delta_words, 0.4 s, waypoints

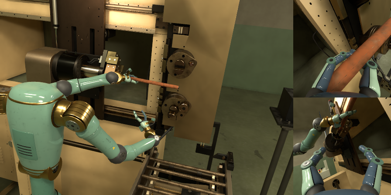R 4 585 1200, -50 -61 61, 59 27 76, 60, tips 0 -36 96, 0 36 96. L -18 439 1341, 76 14 63, 50 48 -72, 0, tips 0 19 96, 0 15 88. Camera 1754, 3 38 92, 100 -8 0

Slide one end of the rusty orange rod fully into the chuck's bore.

R right 0 close 1t500501500i500500500 L left 12 up 1 away 8 tipnear 1 ccw 2t500471483i500520475
